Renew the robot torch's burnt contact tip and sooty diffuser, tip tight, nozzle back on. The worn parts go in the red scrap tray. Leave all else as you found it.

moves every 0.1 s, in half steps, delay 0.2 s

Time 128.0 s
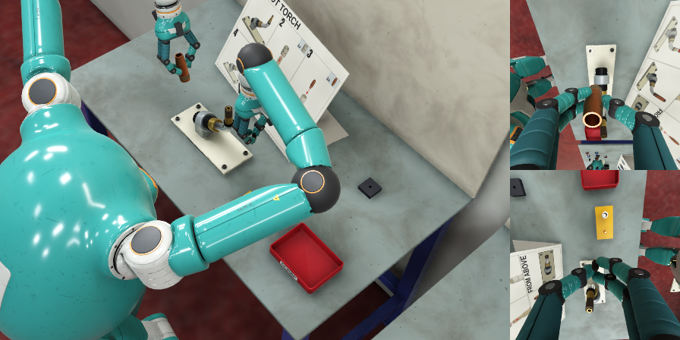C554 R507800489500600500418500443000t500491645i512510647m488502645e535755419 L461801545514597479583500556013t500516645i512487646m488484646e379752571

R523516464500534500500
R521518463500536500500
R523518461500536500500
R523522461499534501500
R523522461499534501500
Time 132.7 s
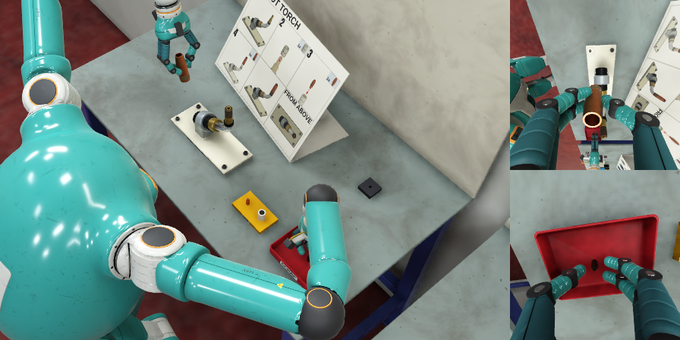C554 R541850440500600500443500582026t500478645i512522646m488520646e534772368 L461801545514597479583500556013t500516645i512487646m488484646e380753572

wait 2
R500486500
R500470500t500499500m500501500
R499462501
R499460501t500499500i500501500
R497460503m500501500
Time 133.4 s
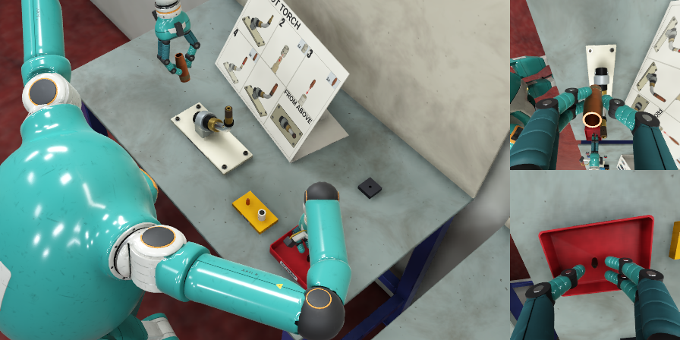C554 R541846440500600500443500582028t500477645i512522646m488522647e533770367 L461801545514597479583500556013t500516645i512487646m488484646e380753572

R495460506500498500500t500499500m500501500
R493462507
R493464510500498500500t500499500i500501500m500501500
R491464516500496500500
R486466520500496500500t500499500i500501500m500501500e505484518
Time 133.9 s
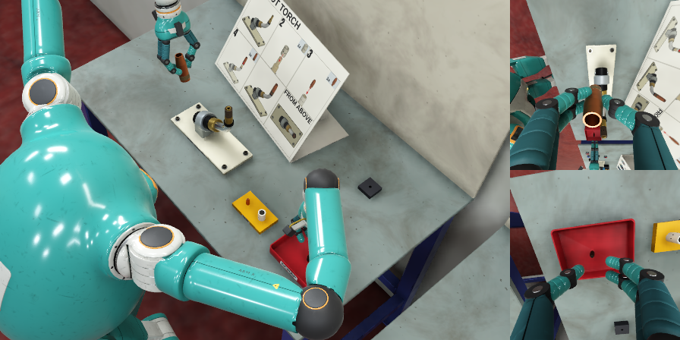C554 R540835441500600500442500582030t500476645i512523646m488523647e533767367 L461801545514597479583500556013t500516645i512487646m488484646e380753572

R482464527500496500500m500501500 Le500502500
R480462533500494500500t500499500i500501500m500502500e509486531
R473468538t500499500m500501500 Le501510501
R472460545500496500500t500498500i500502500m500501500e511482544
R466472545499494501500t500499500i500501500m500501500 Le501508501
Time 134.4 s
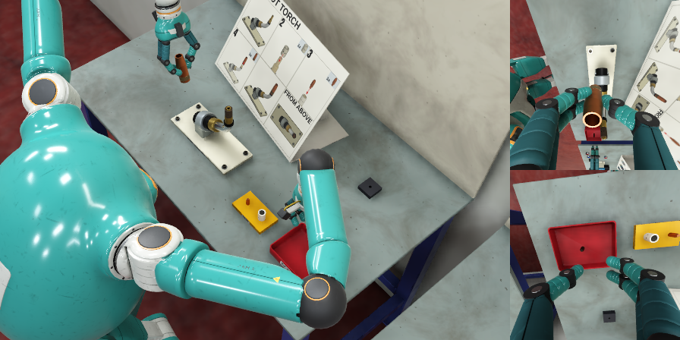C554 R535825448500600500438500579033t500475646i512524647m488525647e535764374 L461801545514597479583500556013t500516645i512487646m488484646e379752571

R466460551501494499500t500499500i500502500e509480552
R461472551499496501500t500499500i500501500m500501500
R461464556500496500500i500501500m500502500
R459468558500494500500t500499500i500501500
R459468558500494500500t500498500
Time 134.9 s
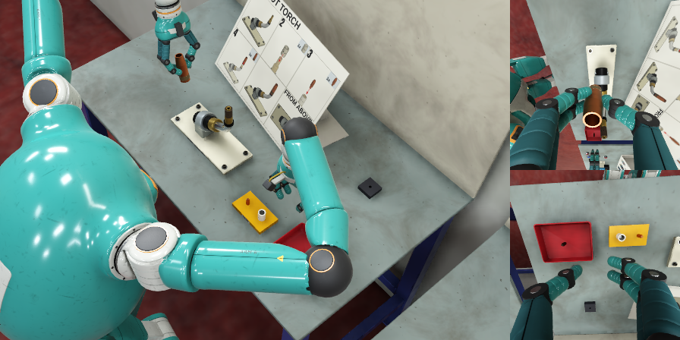C554 R526816461500600500435500576036t500473646i512526647m488526647e538761389 L461801545514597479583500556013t500516645i512488646m488484646e380753572

R461472556501494501500i500501500
R463476553t500499500e495482561
R465476552500496500500
R463476553500494500500
R464478556500492500500
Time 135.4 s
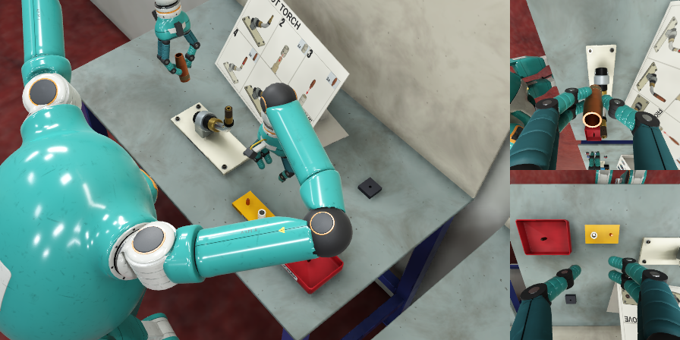C554 R516808476500600500432500573039t500471646i512527647m488527647e537756407 L461801545514597479583500556013t500516645i512488646m488484646e380753572

R466476556500492500500
R468478555500494500500
R468480558503494500500
R468482558501494499500e475484559
R468484555500494500500
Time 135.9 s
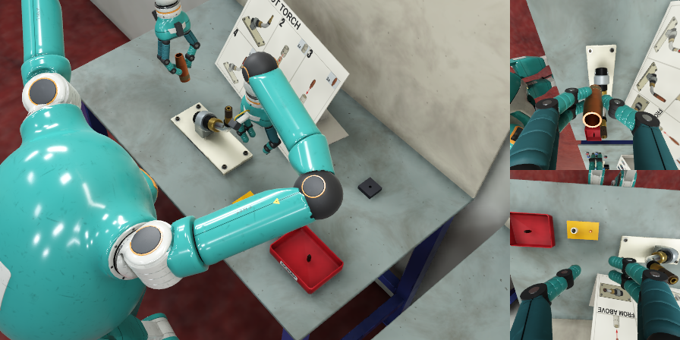C554 R506802491500600500427500569039t500471646i512527647m488527647e533754424 L461801545514597479583500556013t500516645i512488646m488484646e380753572

R469486553500494500500
R472488550500494500500
R472490545501494499500
R472494542503494500500
R474498539501496501500
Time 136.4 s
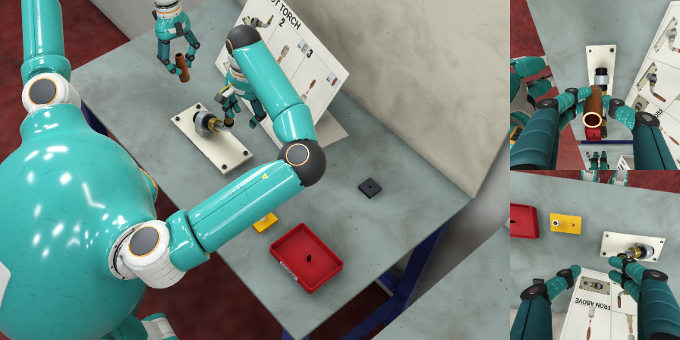C554 R498798506500600499424501564039t500471646i512527647m488527647e526751439 L461801545514597479583500556013t500516645i512488646m488484646e380753572

R474504536500496500500
R478518532e480502530
R482530527t500501500i500499500m500499500
R489536514
R497538503
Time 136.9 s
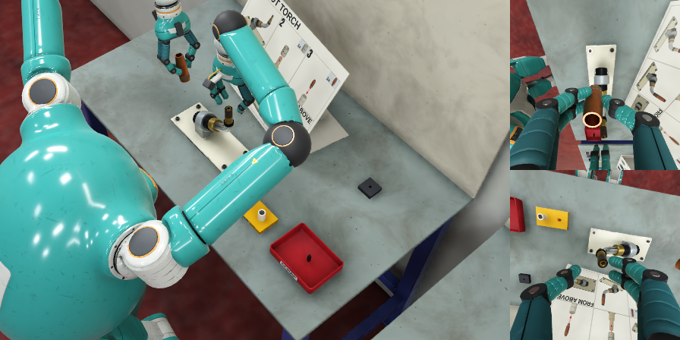C554 R492800515500600500421501562039t500471646i512527647m488527647e520752448 L461801546514597479583500556013t500516645i512488646m488484646e379752571

R500534500t500504499i500497499m500496499
R500530500t500501500i500499500m500499500
R499518499t500505499i500496499m500496499
R499506499t500500501i500500501m500500501
Rm500501500
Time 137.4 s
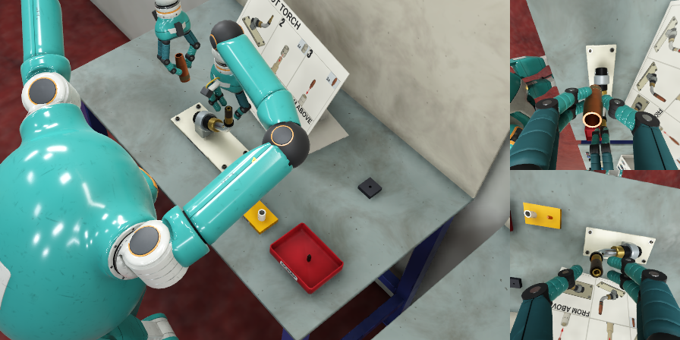C554 R491809517500600500421500562034t500474645i512525646m488525646e521757448 L461801545514597479583500556013t500516645i512488646m488484646e379752572

Rt500499500m500501500
Rt500504500i500496500m500496500
R503500500t500504499i500497499m500497500
Rt500503500i500496500
R503500500t500505500i500495500m500495500
Ri500495500m500495500
